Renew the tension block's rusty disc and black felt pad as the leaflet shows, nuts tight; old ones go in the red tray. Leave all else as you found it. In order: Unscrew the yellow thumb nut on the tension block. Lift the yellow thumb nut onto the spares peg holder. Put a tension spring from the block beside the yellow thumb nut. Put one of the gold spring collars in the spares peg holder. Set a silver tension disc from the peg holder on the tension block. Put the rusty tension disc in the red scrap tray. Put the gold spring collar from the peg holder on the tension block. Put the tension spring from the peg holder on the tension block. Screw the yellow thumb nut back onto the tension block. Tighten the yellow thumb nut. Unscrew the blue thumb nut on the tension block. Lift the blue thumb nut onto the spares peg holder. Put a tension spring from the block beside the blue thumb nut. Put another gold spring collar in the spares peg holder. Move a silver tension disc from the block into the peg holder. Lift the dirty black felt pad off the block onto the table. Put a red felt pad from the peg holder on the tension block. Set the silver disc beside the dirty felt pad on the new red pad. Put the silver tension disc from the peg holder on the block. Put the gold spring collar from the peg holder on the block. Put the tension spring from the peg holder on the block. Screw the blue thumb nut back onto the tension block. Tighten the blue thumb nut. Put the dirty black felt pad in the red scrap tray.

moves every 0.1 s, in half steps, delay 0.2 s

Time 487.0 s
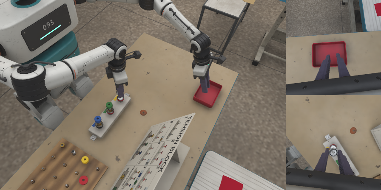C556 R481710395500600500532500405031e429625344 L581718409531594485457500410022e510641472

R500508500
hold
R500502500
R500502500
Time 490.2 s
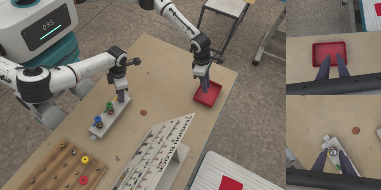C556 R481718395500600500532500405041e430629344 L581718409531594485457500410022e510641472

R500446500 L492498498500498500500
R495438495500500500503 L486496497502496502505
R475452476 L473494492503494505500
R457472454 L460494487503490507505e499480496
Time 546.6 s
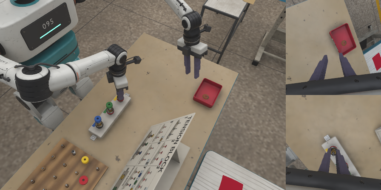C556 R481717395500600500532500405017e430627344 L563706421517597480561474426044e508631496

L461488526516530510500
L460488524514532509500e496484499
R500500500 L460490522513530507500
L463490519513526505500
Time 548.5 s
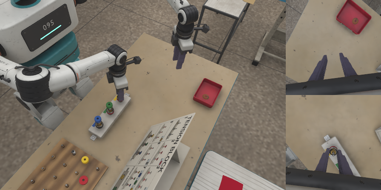C556 R481717395500600500532500405027e430628344 L545700432500600501521501402044e507626496

R498480500
R498470500
R498458500
R499448496
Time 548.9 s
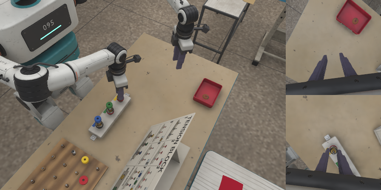C556 R481714395500600500532500405027e429627344 L545700432500600501521501402044e507626496

R490452481
R473470455
R460486438
R457496433e453486445
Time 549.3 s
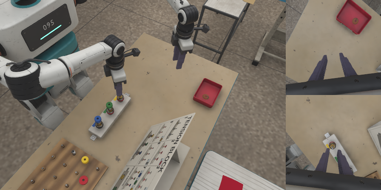C556 R479704392500600500532500405027e427622342 L545700432500600501521500402044e507626496

R458498431
R456498431
R454500430
R451500432
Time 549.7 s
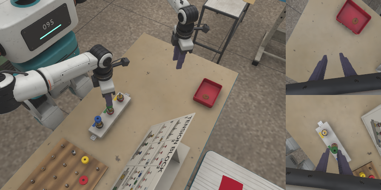C556 R469703377501600500532500405027e416619330 L545700432500600501521500402044e507626496

R451500432
R451500432
R454502430e434500465
R456506431
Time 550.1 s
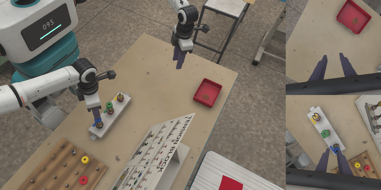C556 R458703362501600500532500405027e402619319 L545700432500600501521500402044e507626497

R459512434
R459520436
R462526440
R463530445
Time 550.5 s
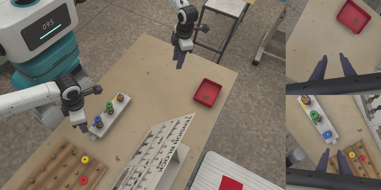C556 R449705347501600500532500405027e386621311 L545700432500600501521500402044e507626497

R468532450
R471532457
R477536466e475512494
R485538476
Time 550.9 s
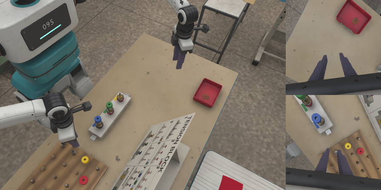C556 R441711336500600500532500405027e374626307 L545700432500600501521500402044e507626497

R491536486
R493534494
R498530500
R500524500
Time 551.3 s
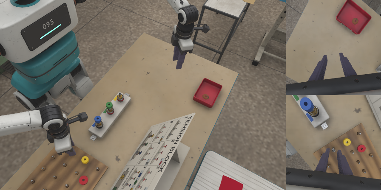C556 R437719331500600500532500405027e370629306 L545700432501600501521500402044e507626496

R500518500
R502512500
R500508500
R500504500
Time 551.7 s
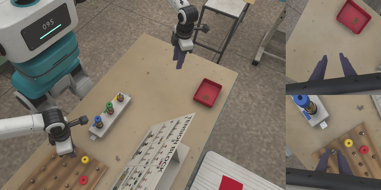C556 R437724331500600500532500405027e371631306 L545700432500600501521501402044e507626496

hold
hold
R500500500500500500483
hold
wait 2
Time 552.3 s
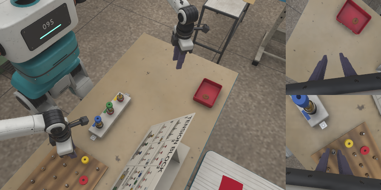C556 R437725331500600500532500405027e371632306 L545700432501600501521501402044e507626496

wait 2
R500494500
R500486500
R500476498
R502466498
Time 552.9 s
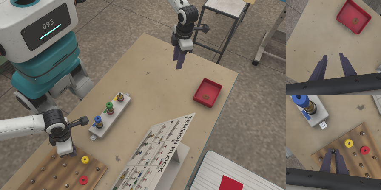C556 R437725331500600500532500405013e371632306 L545700432500600501521501402044e507626496

R502454498
R500446500
R502436502e493470505
R504432509
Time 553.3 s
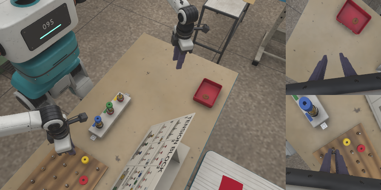C556 R438717331500600500532500405013e369629306 L545700432500600501521501402044e507626496

R516442530
R530460552
R537478565
R540492570
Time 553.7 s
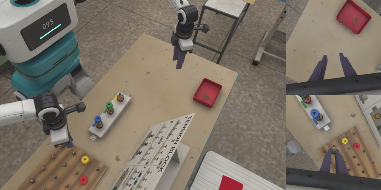C556 R439703334500600500532500405013e370623307 L545700432501600501521501402044e507626496

R540500570e569482523
R542502571
R544502569
R545502567
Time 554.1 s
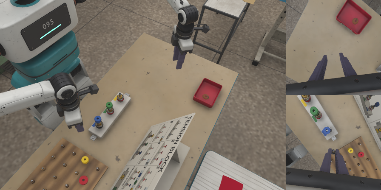C556 R448701349500600500532500405013e385619311 L545700432501600501521501402044e507626496

R545500563
R547500564
R547502566
R545504565
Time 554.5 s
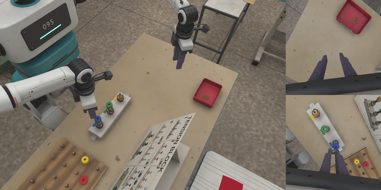C556 R458701363500600500532500405013e400618318 L545700432501600501521501402044e507626496

R543504565e555496549
R542502562
R539500556
R536500551
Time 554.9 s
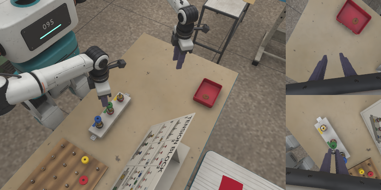C556 R468702378499600500532500405013e414618329 L545700432501600501521501402044e507626496

R533502544
R528504539
R523506534
R519510527
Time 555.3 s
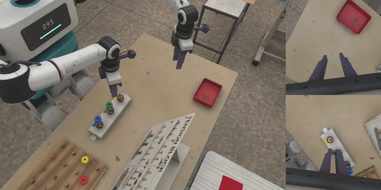C556 R476702389499600500532500405013e424619338 L545700432501600501521501402044e507626496

R513516515
R507520508
R502516502
R500510500
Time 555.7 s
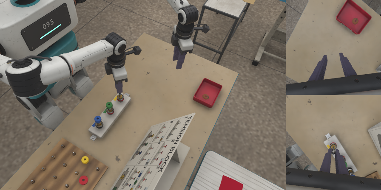C556 R481704395500600500532500405013e428621344 L545700432501600501521501402044e507626496

hold
hold
hold
R498502500
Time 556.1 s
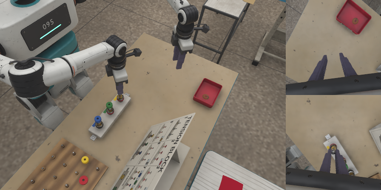C556 R481707395500600500532500405013e428622344 L545700432501600501521501402044e507626496

hold
R498504500
R500506500
R498508500
R498510500
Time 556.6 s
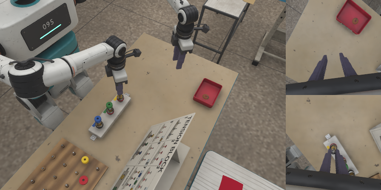C556 R480707395500600500532500405013e428622344 L545700432501600501521501402044e507626496

R500508500
R500506500
R500508500
R500510500
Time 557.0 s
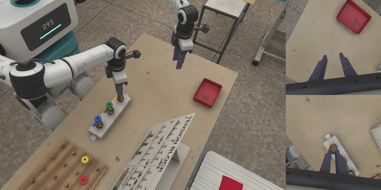C556 R480709395500600500532500405013e429623344 L545700432500600501521501402044e507626496

R500512500
R500514500
R500516500
R500512500
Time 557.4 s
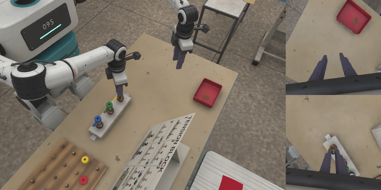C556 R480711395500600500532500405014e429624344 L545700432501600501521501402044e507626496

R500508498
R500504498
R500502500
hold
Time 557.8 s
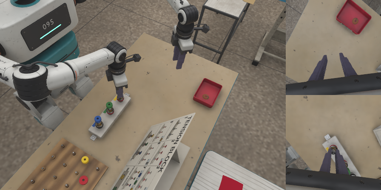C556 R480714395500600500532500405013e429626344 L545700432501600501521501402044e507626496

hold
R500500500500500500514
hold
hold
hold
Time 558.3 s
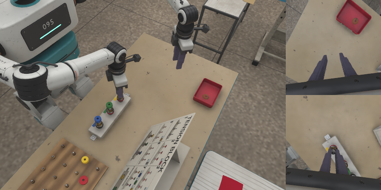C556 R480714395500600500532500405013e429626344 L545700432501600501521501402044e507626496

hold
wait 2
R500492500
R500484500
R500472500
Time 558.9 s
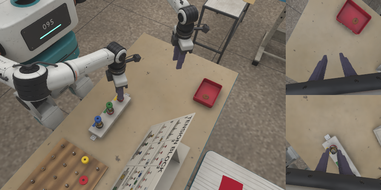C556 R480714395500600500532500405027e429626344 L545700432501600501521501402044e507626496

R498464498500498500500
R494460489500492500500
R490460473500484500504
R483476455500474500500
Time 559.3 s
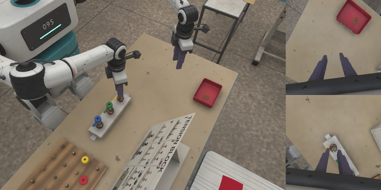C556 R480708395500600500532500405027e428623343 L545700432500600501521501402044e507626496

R479494444500468502500
R476500440500466502500
R474500439500464500500
R474500441500464500500
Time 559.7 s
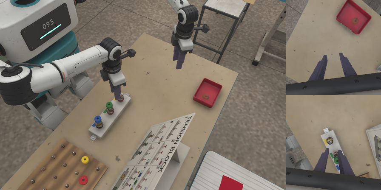C556 R477703386500600500549500413031e423621336 L545700432500600501521500402044e507626496

R476500441500464502500e461498463
R478498440500464502500
R476498440500464500500
R476500440500464500500
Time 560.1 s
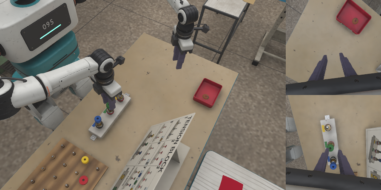C556 R471703373500600500571500429031e414621326 L545700432500600501521500402044e507626497

R477502438498464502505
R479500438498464502500
R479498438500464500503
R477500438500464500500
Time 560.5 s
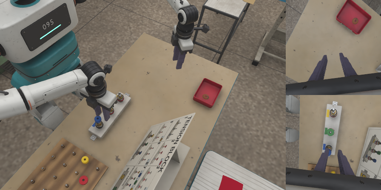C556 R466703360500600500588500452031e404623319 L545700432500600501521500402044e507626497

R474506439500464500504
R473512445500464502500
R475514447500464502507
R479520448498464500500e466508486
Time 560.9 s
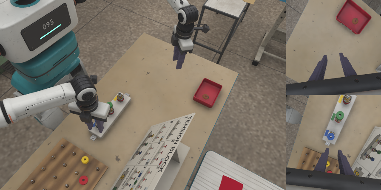C556 R461703346501600500597500478031e393625313 L545700432500600501521500402044e507626497

R482524451498464500500
R481526455500466500500
R483528457500468500503
R483528464500472500500
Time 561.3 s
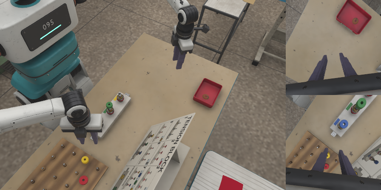C556 R456707335500600500600500506038e385628309 L545700432500600501521501402044e507626497

R485528468500474500500
R487532475498480500500
R489538483498488500500
R495536493
